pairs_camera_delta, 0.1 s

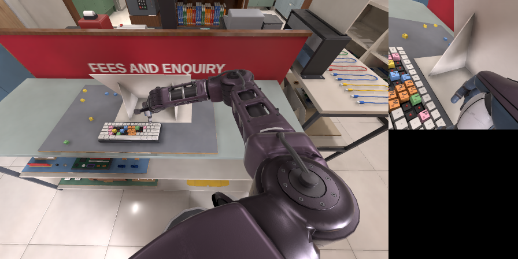R -219 -55 671, -22 66 72, -49 -71 51, 25, tips 12 13 104, 12 65 105, 5 36 62, -9 34 55, -18 33 50. Base. Head -34 54. Camera 624, 0 -58 -81

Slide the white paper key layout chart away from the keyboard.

position x=+47 y=-17 z=-6 rotation rx=+1.4 ry=-10.4 rz=+1.8 grip=+1 thumb thumb_x=+0 thumb_y=+0 thumb_z=+0 index index_x=+0 index_y=+0 index_z=+0 middle middle_x=+0 middle_y=+0 middle_z=+0 little little_x=+1 little_y=+0 little_z=+0 | base forward=+0 left=+0 turn_left=+0.0
